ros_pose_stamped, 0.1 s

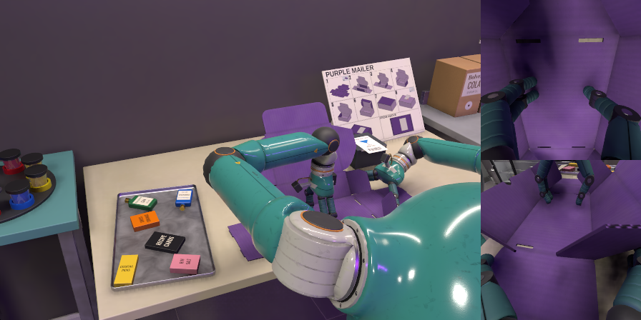R 558 -147 18, -28 83 -49, 94 34 3, 126, tips 0 -102 126, 12 102 128, -12 102 129. L 510 21 19, -1 0 -100, 100 6 -1, 70, tips 0 44 145, 12 -44 146, -12 -42 146. Base. Camera -347 452 713, 85 -21 -48, -25 -97 -1
right_pose: {position: {x: 0.5577, y: -0.1466, z: 0.0183}, orientation: {x: -0.490, y: -0.710, z: -0.301, w: 0.407}}
right_gripper: {position: 0.1261}
right_thumb: {thumb_x: 0.0000, thumb_y: -0.1020, thumb_z: 0.1264}
right_index: {index_x: 0.0115, index_y: 0.1024, index_z: 0.1284}
right_middle: {middle_x: -0.0115, middle_y: 0.1017, middle_z: 0.1291}
left_pose: {position: {x: 0.5101, y: 0.0212, z: 0.0186}, orientation: {x: -0.686, y: -0.728, z: 0.001, w: 0.003}}
left_gripper: {position: 0.0699}
left_thumb: {thumb_x: 0.0000, thumb_y: 0.0437, thumb_z: 0.1452}
left_index: {index_x: 0.0115, index_y: -0.0441, index_z: 0.1460}
left_middle: {middle_x: -0.0115, middle_y: -0.0425, middle_z: 0.1459}
base: {forward: 0.0000, left: 0.0000, turn_left: 0.000}

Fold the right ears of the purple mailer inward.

right_pose: {position: {x: 0.5349, y: -0.1423, z: 0.0173}, orientation: {x: -0.488, y: -0.710, z: -0.318, w: 0.396}}
right_thumb: {thumb_x: 0.0000, thumb_y: -0.1021, thumb_z: 0.1262}
right_index: {index_x: 0.0115, index_y: 0.1020, index_z: 0.1288}
right_middle: {middle_x: -0.0115, middle_y: 0.1021, middle_z: 0.1292}
left_pose: {position: {x: 0.5091, y: 0.0212, z: 0.0070}, orientation: {x: -0.685, y: -0.728, z: -0.002, w: 0.002}}
left_gripper: {position: 0.0741}
left_thumb: {thumb_x: 0.0000, thumb_y: 0.0452, thumb_z: 0.1454}
left_index: {index_x: 0.0115, index_y: -0.0453, index_z: 0.1471}
left_middle: {middle_x: -0.0115, middle_y: -0.0447, middle_z: 0.1465}
base: {forward: 0.0000, left: -0.0001, turn_left: 0.000}
